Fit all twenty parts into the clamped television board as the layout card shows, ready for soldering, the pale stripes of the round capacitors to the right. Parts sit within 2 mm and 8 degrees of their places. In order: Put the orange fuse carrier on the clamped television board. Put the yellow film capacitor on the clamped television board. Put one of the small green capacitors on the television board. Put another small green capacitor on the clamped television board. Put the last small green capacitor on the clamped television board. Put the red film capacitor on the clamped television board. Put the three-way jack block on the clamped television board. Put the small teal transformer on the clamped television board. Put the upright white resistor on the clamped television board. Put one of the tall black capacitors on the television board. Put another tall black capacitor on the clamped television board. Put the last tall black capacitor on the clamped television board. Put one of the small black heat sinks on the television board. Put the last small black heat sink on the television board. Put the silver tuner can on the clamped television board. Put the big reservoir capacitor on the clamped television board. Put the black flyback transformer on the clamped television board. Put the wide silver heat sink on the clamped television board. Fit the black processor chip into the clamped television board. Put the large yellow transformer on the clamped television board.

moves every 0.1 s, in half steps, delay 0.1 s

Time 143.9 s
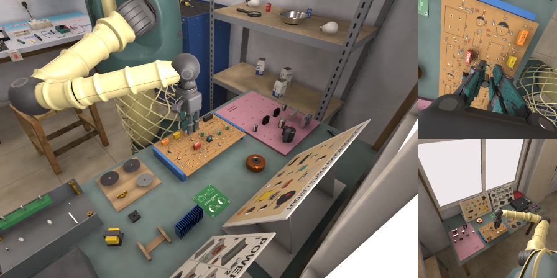C542 R485633414500600500431500573017e367593402

R495530496
R500522500
hold
hold
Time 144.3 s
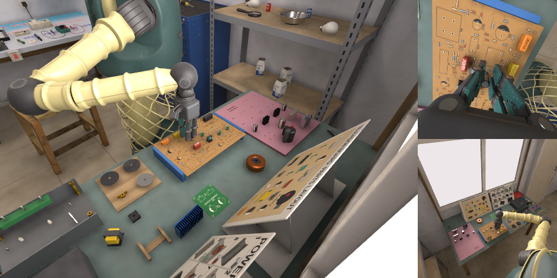C542 R484640413499600500431500573017e365594403

hold
R500500500
hold
hold
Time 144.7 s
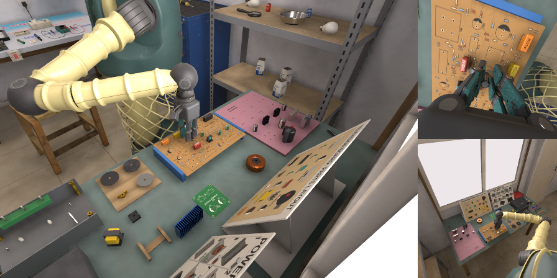C542 R484640413500600500431500573017e365594403

hold
R501498502
hold
R501500502
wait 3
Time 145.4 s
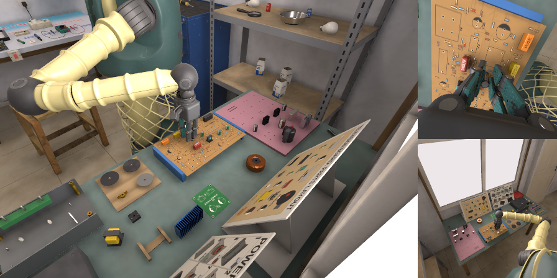C542 R484640413500600500431500573017e365593403

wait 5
R499502502
R501504502
R501506502
R499508502
R500508500
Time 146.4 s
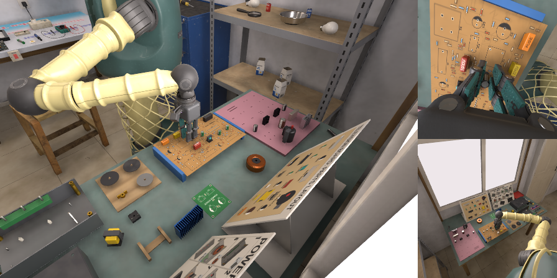C542 R484641413500600500431500573017e365593403

R499508502500498500500
hold
R499506502
hold
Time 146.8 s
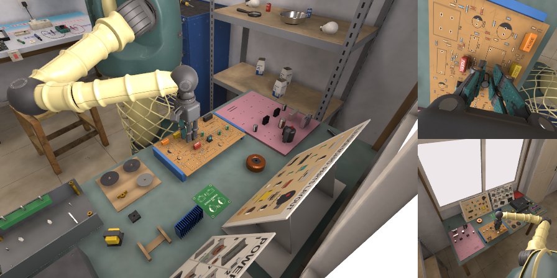C542 R484642413500600500431500572017e365593403

hold
R501502502500500500514
R501502502500500500509
hold
